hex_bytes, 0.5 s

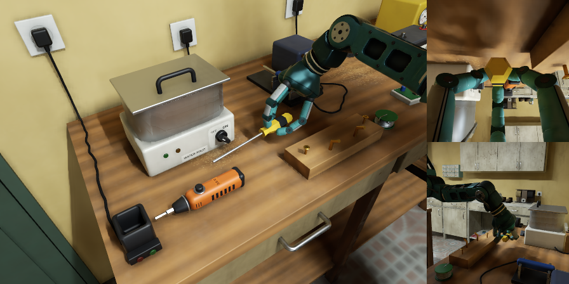R 112 412 535, -56 74 -37, 18 -33 -93, 24, tips 0 -22 152, 19 11 152, -15 9 150. Camera 474, -5 65 76, 100 7 0

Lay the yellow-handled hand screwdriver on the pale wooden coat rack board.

93B91546D8427F3853F0980081B7F07E57E67EC8217EC7F1
